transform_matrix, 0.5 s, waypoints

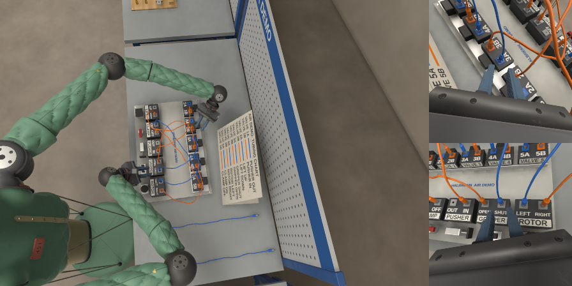R 480 256 969, 69 18 -70, 25 -97 0, 24. L 767 459 966, -50 -50 -71, -70 71 0, 24. Base. Camera 686 -69 2295, 10 31 -95, 99 -15 6
right matrix: 0.681 0.255 0.687 0.480 0.176 -0.967 0.184 0.256 0.711 -0.005 -0.703 0.969; gripper: 0.024
left matrix: -0.499 -0.705 -0.504 0.767 -0.498 0.709 -0.498 0.459 0.709 0.003 -0.705 0.966; gripper: 0.024
base: 0.000 0.000 0.000

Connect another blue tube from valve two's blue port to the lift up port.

right matrix: 0.891 0.231 0.392 0.448 0.213 -0.973 0.090 0.215 0.402 0.003 -0.916 1.061
left matrix: -0.698 -0.647 -0.306 0.807 -0.594 0.763 -0.256 0.420 0.399 0.003 -0.917 1.064
